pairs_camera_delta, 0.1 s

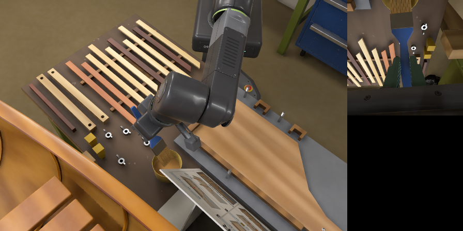R -64 24 758, -33 25 91, -64 65 -42, 15. Base. Camera 846, 2 -53 -85

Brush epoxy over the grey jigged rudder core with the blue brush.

position x=+21 y=-30 z=+9 rotation rx=-0.4 ry=+1.0 rz=+0.3 grip=-15 | base forward=+0 left=+0 turn_left=+0.0
